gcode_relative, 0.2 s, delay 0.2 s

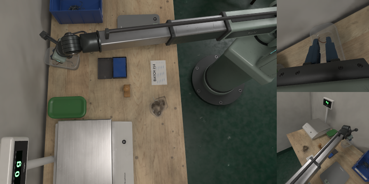R 709 869 112, 53 28 -80, 46 -89 -1, 18. Camera 186 893 1035, 14 -16 -98, -73 -68 1

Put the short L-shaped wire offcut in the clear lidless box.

G91 G1 X-44.8 Y-9.4 Z7.3 A1.7 B-2.4 C3.0 S18.2
